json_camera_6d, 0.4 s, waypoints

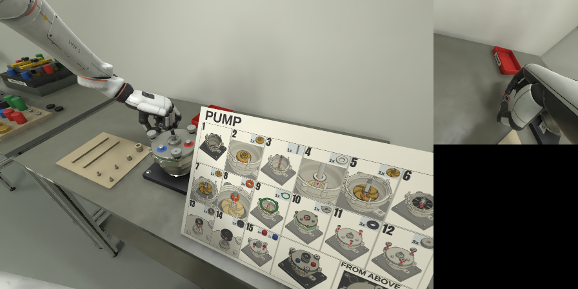R -197 -48 765, 10 77 64, 96 -23 13, 11, tips 25 43 154, 25 87 156, 9 64 89, -14 60 79, -31 60 72. Camera 1321, -5 -77 -63
{"arm": {"position": [-0.197, -0.048, 0.765], "rotation": [-0.251, -0.600, 0.759, 0.963, -0.233, 0.134], "gripper": 0.011, "thumb": [0.025, 0.043, 0.154], "index": [0.025, 0.087, 0.156], "middle": [0.009, 0.064, 0.089], "ring": [-0.014, 0.060, 0.079], "little": [-0.031, 0.060, 0.072]}}

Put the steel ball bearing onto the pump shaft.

{"arm": {"position": [-0.185, -0.107, 0.678], "rotation": [-0.251, -0.600, 0.760, 0.963, -0.233, 0.135], "gripper": 0.000, "thumb": [0.025, 0.051, 0.151], "index": [0.026, 0.080, 0.153], "middle": [0.009, 0.064, 0.089], "ring": [-0.014, 0.060, 0.079], "little": [-0.030, 0.059, 0.072]}}
